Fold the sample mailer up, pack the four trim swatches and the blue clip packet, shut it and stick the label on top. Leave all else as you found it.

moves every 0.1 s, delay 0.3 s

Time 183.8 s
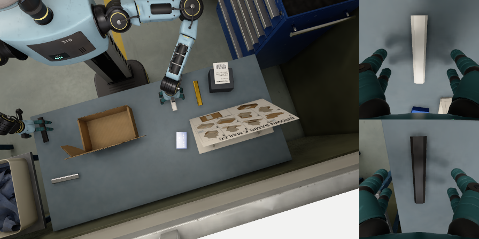C583 R317768265501600499595500532093t519446631i519555631m481556632r481446631e264678309 L490768311501600500597499525093t519554631i519445631m481445632r481555632e509685379

Rt500515485i500487487m500488490r500513487 Lt500485486i500512489m500511490r500489490
Rt500516484i500483483m500485485r500517483 Lt500484483i500515484m500514485r500486485
Rt500513486i500485485m500484483r500514485 Lt500487486i500515484m500515483r500485483
Rt500508492i500489489m500488487r500511489 Lt500492490i500512487m500512486r500487486
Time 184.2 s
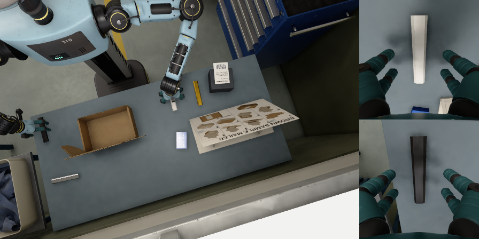C583 R317768265501600499595500532065t519461625i519542627m481543629r481459626e264678309 L490768311501600500597499525066t519540626i519457628m481457629r481543629e509685379

Rt500503497i500496495m500492491r500504495 Lt500497496i500508491m500509490r500491490
Rt500501498i500498497m500497496r500502497 Lt500498498i500503496m500503496r500497496
Ri500499498m500498497r500501498 Li500499500m500501500r500500499
Rt500502499i500497499m500498500r500503499 Lt500497498i500503499m500503499r500497499
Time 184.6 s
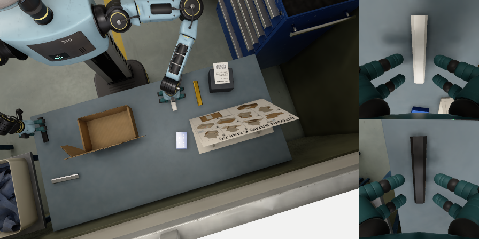C583 R317768265501600499595500532037t519474611i519527612m481528612r481473612e264678309 L490768311501600500597499525037t519526610i519473612m481472612r481527612e509685379

Rt500500499i500499499m500499499r500501499 Lt500501500i500501500m500501500r500499500
Lt500499499i500504498m500503498r500496498
Rt500499500 Lt500501500i500500499m500500499r500500499
hold
Lt500501501m500499500
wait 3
R500510501 L500511501
